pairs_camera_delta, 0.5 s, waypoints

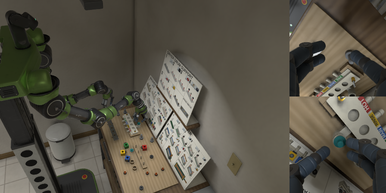R -38 181 1736, -11 74 66, -97 -24 11, 25, tips 0 -21 146, 12 21 147, -12 21 147. L -287 68 1806, -3 77 64, 54 -53 65, 39, tips 0 29 146, 12 -27 146, -12 -27 146. Base. Camera 1353, 4 -76 -65

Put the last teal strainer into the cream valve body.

R: position x=-36 y=+129 z=-140 rotation rx=-1.4 ry=+20.1 rz=+16.4 grip=-2 thumb thumb_x=+0 thumb_y=+0 thumb_z=+0 index index_x=+0 index_y=-2 index_z=+0 middle middle_x=+0 middle_y=-1 middle_z=+0 | L: position x=+0 y=+0 z=+0 grip=+1 thumb thumb_x=+0 thumb_y=+0 thumb_z=+0 index index_x=+0 index_y=+0 index_z=+0 middle middle_x=+0 middle_y=+0 middle_z=+0
